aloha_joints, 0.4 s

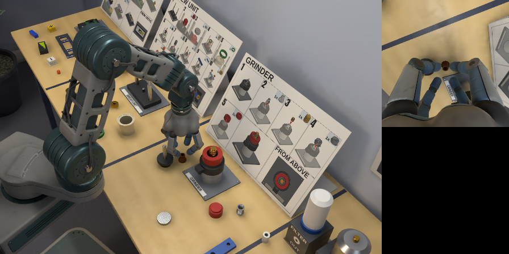R joints 67 -58 19 121 0 41 73, 451 -206 862, 0 0 -100, 13 -99 0, 35, tips 0 -27 157, 27 0 157, 0 27 157, -27 0 157. Torso joints 569. Base. Camera -221 -796 1845, 54 45 -71, 64 -77 0
[1.177, -1.016, 0.325, 2.105, -0.003, 0.713, 1.276, 0.22, 0.000, -0.027, 0.157, 0.027, 0.000, 0.157, 0.000, 0.027, 0.157, -0.027, 0.000, 0.157, 0.569, 0.000, 0.000, 0.000]

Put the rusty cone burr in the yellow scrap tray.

[1.174, -1.010, 0.388, 2.121, -0.002, 0.635, 1.275, 0.18, 0.000, -0.024, 0.156, 0.022, 0.000, 0.156, 0.000, 0.023, 0.156, -0.023, 0.000, 0.156, 0.569, 0.000, 0.000, 0.000]
